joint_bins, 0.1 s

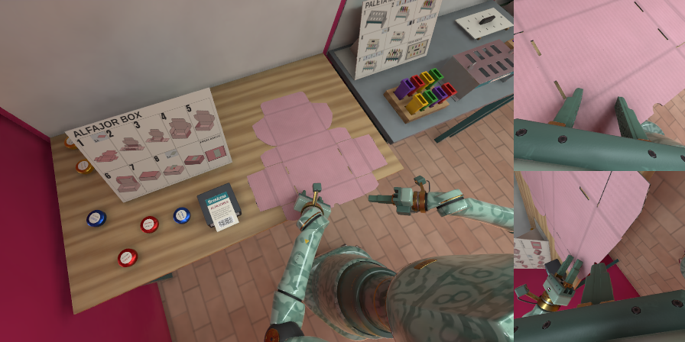R joints 6 34 -47 120 33 -51 108, 356 -49 862, 49 59 -64, -40 -50 -77, 0. L joints 22 38 -50 102 50 -53 15, 449 133 819, 45 -44 -78, -71 -71 -1, 50. Torso joints 393. Base. Camera 334 426 1636, 32 -17 -93, -38 -92 3

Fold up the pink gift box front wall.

127 128 128 128 128 128 128 1 140 126 123 123 143 114 122 123 128 128 128 128
